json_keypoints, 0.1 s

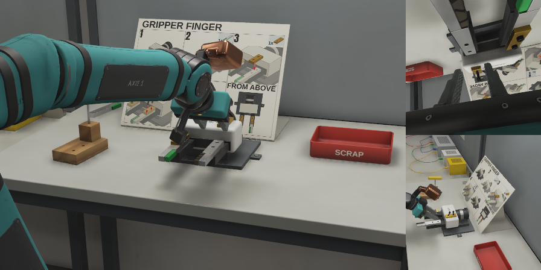R 544 -92 116, 76 -6 -65, 8 100 0, 38. Base. Camera -666 -395 536, 91 25 -34, 26 -97 -2
{"arm": {"points": [453.5, -84.3, 193.9, 541.8, -120.5, 115.5, 546.5, -62.5, 115.7]}, "base": [0.0, 0.0, 0.000]}

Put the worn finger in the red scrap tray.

{"arm": {"points": [430.0, -83.4, 170.4, 515.8, -119.4, 89.1, 520.5, -61.5, 89.3]}, "base": [0.1, 0.0, 0.000]}
